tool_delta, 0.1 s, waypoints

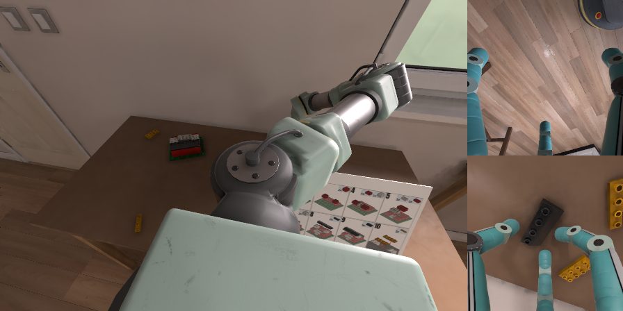R 242 611 585, 0 100 0, -99 0 15, 44, tips 0 -45 147, 20 12 147, -20 11 147. L -158 316 -667, 0 100 0, 21 0 98, 142, tips 0 82 147, 71 -41 147, -71 -41 147. Base. Head -78 47. Camera 1402, 0 73 68, 100 0 0

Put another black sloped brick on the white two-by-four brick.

R500500513500500498501t500500500i500500500m500500500 L500500500 B500500500 E501500
